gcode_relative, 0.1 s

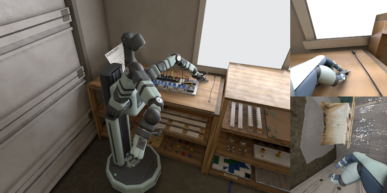R 353 -531 347, -55 -32 -77, 51 -86 0, 11, tips 13 22 104, 13 56 105, 6 37 62, -8 34 55. L 414 784 22, 64 29 -71, 41 -91 0, 0, tips 14 -31 104, 16 -50 106, 6 -36 59, -9 -34 52. Base. Camera 641 -902 996, -39 71 -58, 89 46 -3

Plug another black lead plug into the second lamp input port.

T1 G91 G1 X0.0 Y0.0 Z0.0 A0.0 B0.0 C0.0 S11.1
T2 M100 (middle) 0.0 0.0 -0.9
